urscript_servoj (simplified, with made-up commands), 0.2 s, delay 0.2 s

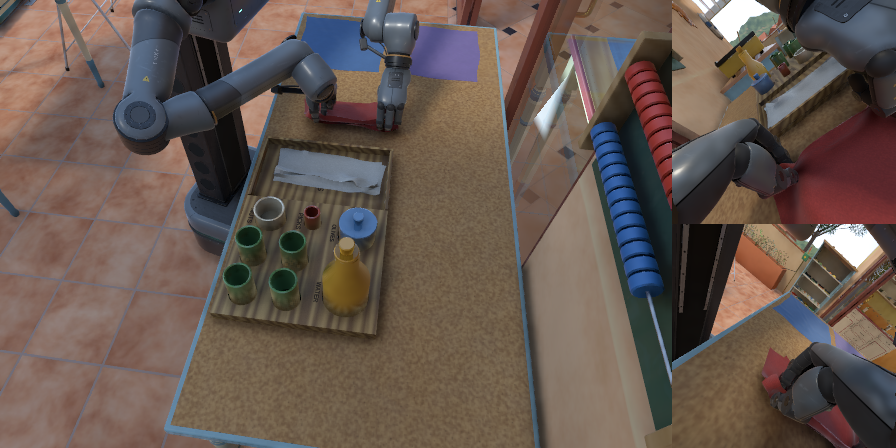R joints 16 68 -36 140 89 -67 -46, 339 -113 23, 0 1 -100, -25 97 1, 0, tips 21 39 123, 24 55 123, 6 50 120, -13 40 67. L joints 80 45 -97 109 70 -25 15, 502 -76 22, 1 -6 -100, -27 96 -6, 0, tips 22 -38 124, 24 -55 123, 6 -49 120, -13 -40 67. Torso joints 598. Base. Camera 736 -952 836, -22 54 -81, 92 39 0
right: servoj([0.2853, 1.1884, -0.6202, 2.4420, 1.5449, -1.1612, -0.7988])
right: rq_move(255)
right: set_thumb([0.021, 0.039, 0.123])
right: set_index([0.024, 0.055, 0.123])
right: set_middle([0.006, 0.050, 0.120])
right: set_ring([-0.013, 0.040, 0.067])
left: servoj([1.4046, 0.7930, -1.6856, 1.9110, 1.2299, -0.4419, 0.2635])
left: rq_move(255)
left: set_thumb([0.022, -0.038, 0.124])
left: set_index([0.024, -0.055, 0.123])
left: set_middle([0.006, -0.049, 0.120])
left: set_ring([-0.013, -0.040, 0.067])
set_torso([0.598])
set_base([0.000, 0.000, 0.0000])

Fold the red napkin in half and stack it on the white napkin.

right: set_thumb([0.022, 0.044, 0.122])
right: set_index([0.024, 0.050, 0.121])
right: set_middle([0.006, 0.049, 0.120])
left: servoj([1.3809, 0.7966, -1.6819, 1.9080, 1.1943, -0.4160, 0.2717])
left: set_thumb([0.023, -0.044, 0.122])
left: set_index([0.023, -0.048, 0.121])
left: set_middle([0.006, -0.050, 0.120])
set_base([0.000, 0.000, 0.0003])
